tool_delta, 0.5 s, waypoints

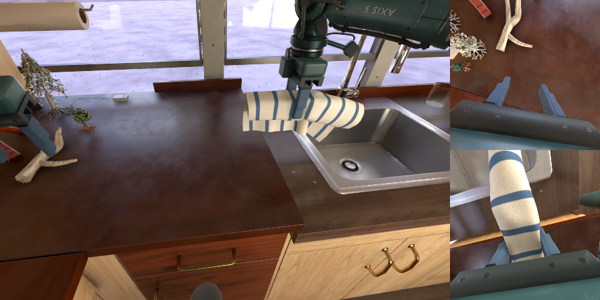R 163 232 451, -1 100 0, 9 0 -100, 51. L -329 213 262, -7 97 24, 97 0 26, 60. Base. Camera 1327, 0 63 78, 100 0 0

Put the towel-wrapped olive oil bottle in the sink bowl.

R518488499500501501491 L500500500 B500500500
